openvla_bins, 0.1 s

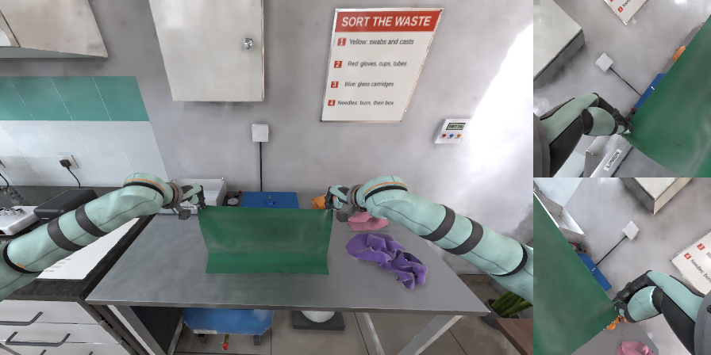R 194 93 544, -7 69 72, -21 -72 67, 0, tips 11 40 102, 18 45 105, 3 45 104. L -203 90 554, 8 69 72, -26 71 -65, 0, tips 12 -40 105, 18 -38 104, 4 -39 106. Base. Head 2 27. Camera 600, 0 -87 -50

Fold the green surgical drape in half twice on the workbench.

128 130 137 128 128 128 0 128 128 128 128 128 128 128 128 128 128 130 137 128 128 128 0 128 128 128 128 128 128 128 128 128 128 128 128 128 128
